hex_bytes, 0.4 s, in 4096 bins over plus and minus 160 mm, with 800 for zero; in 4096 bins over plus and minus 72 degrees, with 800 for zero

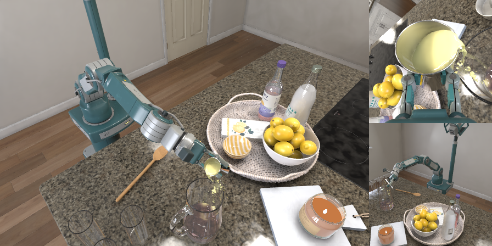R 91 514 356, 83 38 -41, -56 64 -53, 21. Base. Camera 776, -1 70 72, 100 1 0

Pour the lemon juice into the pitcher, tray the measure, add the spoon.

7E77F781B81C8118B8C90800800800
